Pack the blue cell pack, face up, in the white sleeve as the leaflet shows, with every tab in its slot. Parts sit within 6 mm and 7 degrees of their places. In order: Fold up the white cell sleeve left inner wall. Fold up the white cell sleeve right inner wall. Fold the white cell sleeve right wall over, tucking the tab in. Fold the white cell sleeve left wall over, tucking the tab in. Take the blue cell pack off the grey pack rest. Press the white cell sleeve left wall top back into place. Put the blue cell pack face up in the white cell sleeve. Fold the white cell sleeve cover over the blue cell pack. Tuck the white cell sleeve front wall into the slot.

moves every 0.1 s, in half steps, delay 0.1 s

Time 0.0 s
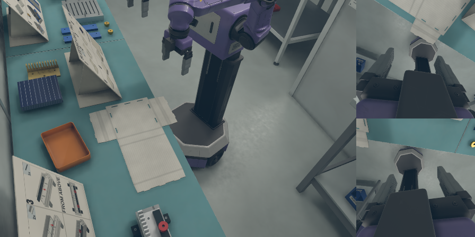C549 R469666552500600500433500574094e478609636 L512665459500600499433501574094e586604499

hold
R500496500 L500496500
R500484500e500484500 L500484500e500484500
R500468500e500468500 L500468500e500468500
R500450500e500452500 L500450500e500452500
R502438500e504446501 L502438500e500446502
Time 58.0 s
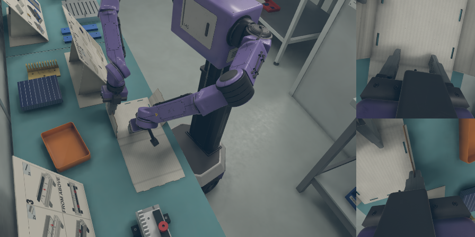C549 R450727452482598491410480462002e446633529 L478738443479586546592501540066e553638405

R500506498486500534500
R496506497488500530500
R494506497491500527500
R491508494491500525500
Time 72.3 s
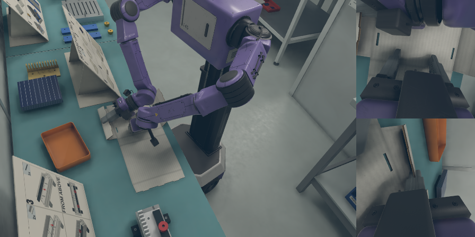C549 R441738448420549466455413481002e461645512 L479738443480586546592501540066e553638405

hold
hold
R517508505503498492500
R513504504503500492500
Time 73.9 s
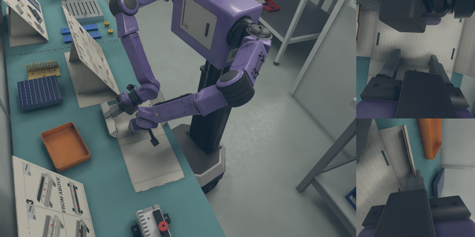C549 R445732450420550467454413481002e459639513 L479738443479586546592501540066e553638405

R509522504
R509524504
R508524503503500492500
R508524503
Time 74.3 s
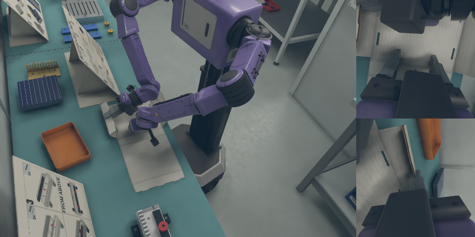C549 R444733449419548466455413482002e460640512 L479738443479586546592501540066e553638405

R508522503
R508522503 L498514500
R508522503
R508522503
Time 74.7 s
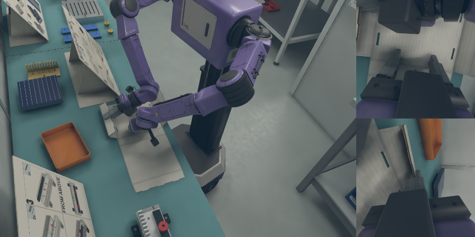C549 R443734449419549466455413482002e460641512 L479738443479586546592501540066e553638405

R508520503
R508520503
R509520504
R509520504
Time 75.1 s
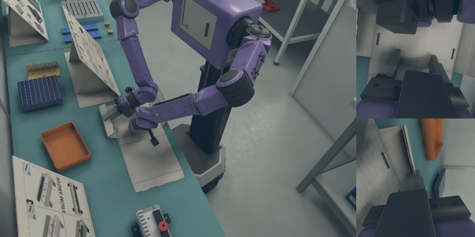C549 R442735449420549467454413482002e460642512 L479738443479586546592501540066e553638405

R509518504
R509516504
hold
R511514504
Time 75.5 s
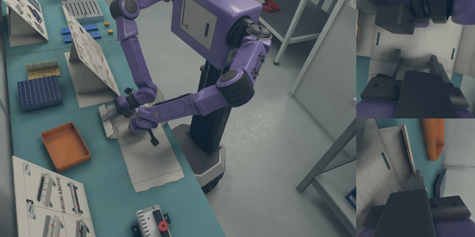C549 R442736448420549467454413482002e460642512 L479738443479586546592501540066e553638405

hold
hold
hold
R513504504
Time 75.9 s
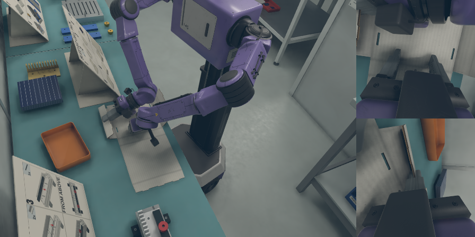C549 R442736448420550467454413482002e460643512 L479738443479586546592501540066e553638405

R515498507
R519494507
R521496510
R523502510
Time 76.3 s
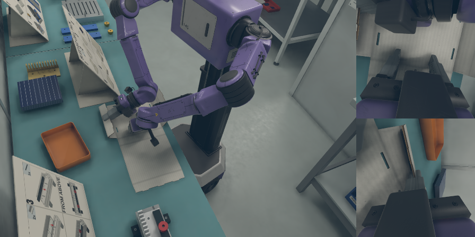C549 R443734449420550467454413481002e460641512 L479738443479586546592501540066e553638405

R525508511
R523516510
R523520510e498508500
R521524510e498514502
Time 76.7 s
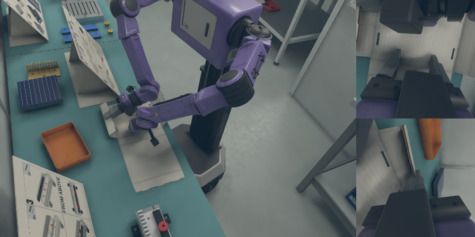C549 R444733449419548466456412482002e461640512 L479738443479586546592501540066e553638405

hold
R517526507
hold
R511518506
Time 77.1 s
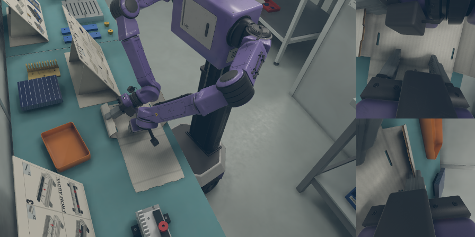C549 R445734450419549466455413482002e460641512 L479738443479586546592501540066e553638405

R508516503
hold
R506514503
R504514503
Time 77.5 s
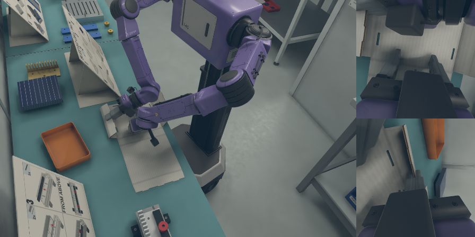C549 R445735450420549467454413482002e460642512 L479738443479586546592501540066e553638405

R504514503
R502514502
R502512502
R502512502
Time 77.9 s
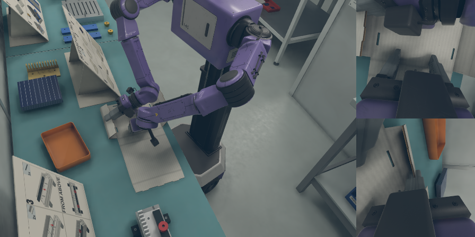C549 R444736449420550467454413481002e460642512 L479738443479586546592501540066e553638405

R502510502
R502510502
hold
hold
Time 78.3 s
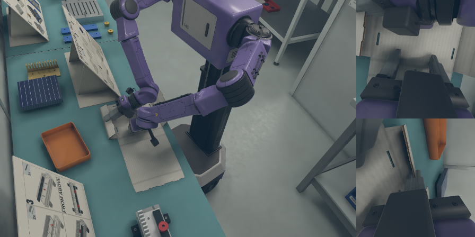C549 R444737449420550467453414481002e460643512 L479738443479586546592501540066e553638405

R504506503503500496492
hold
hold
hold
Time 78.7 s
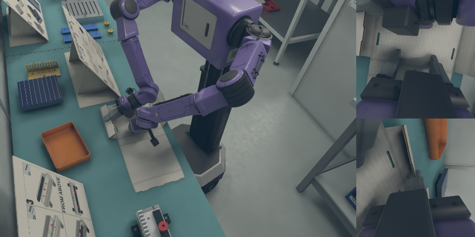C549 R444737449420551467453414481002e460643512 L479738443479586546592501540066e553638405

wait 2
R502502502503500492514
R498500500507502485516
R496494499511502475500
R494494499514500468505
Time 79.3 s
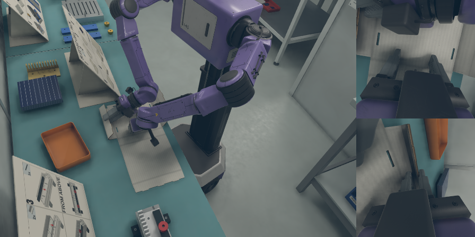C549 R444737450423555468449417480018e459641514 L479738443479586546592501540066e553638405

R494490499515500462500
R496486497516500458504e462470540 L498516500
R500480498515500460500
R504478499513500464500
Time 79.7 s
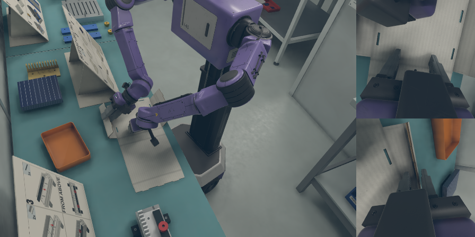C549 R444734450437573475432432473027e453635520 L479738443479586546592501540066e553638405

R508474499512500470500
R510472500509500473504
R510470502508500479500
R509472504507500485500
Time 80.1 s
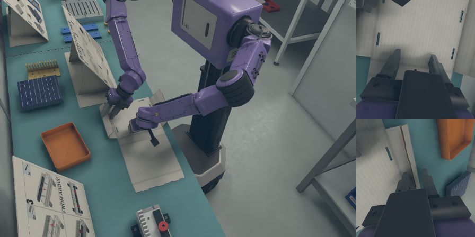C549 R445730450449584479422445469031e450632523 L479738443479586546592501540066e553638405

R506476501506500487500
R504480499504500489500
hold
hold
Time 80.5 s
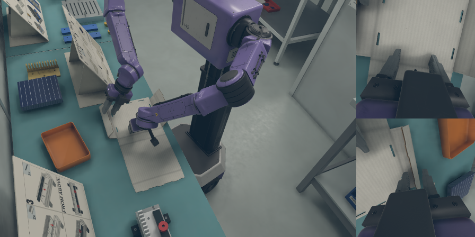C549 R447725451458589482418454467031e448628526 L479738443479586546592501540066e553638405

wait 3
R496502499
hold
R494504499
R496504497
hold
hold
